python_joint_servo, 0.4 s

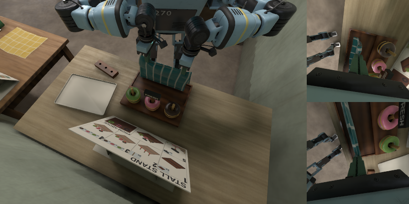R joints 119 36 -83 120 95 -97 16, 412 -124 980, 2 -1 -100, 93 -36 2, 2. L joints 125 22 -91 100 -84 90 -33, 481 52 981, 3 -1 -100, 93 -36 3, 2. Torso joints 404. Base. Camera 893 -80 1509, -42 -1 -91, -4 100 0
right.servo_j([2.077, 0.630, -1.443, 2.103, 1.650, -1.688, 0.272])
right.gripper.move(0.002)
left.servo_j([2.181, 0.379, -1.585, 1.739, -1.464, 1.574, -0.579])
left.gripper.move(0.002)
torso.move(0.404)
base.move(0.000, 0.000, 0.000)

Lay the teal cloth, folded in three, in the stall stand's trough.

right.servo_j([2.055, 0.637, -1.469, 2.083, 1.569, -1.673, 0.237])
right.gripper.move(0.003)
left.servo_j([2.154, 0.366, -1.602, 1.708, -1.527, 1.529, -0.596])
left.gripper.move(0.003)
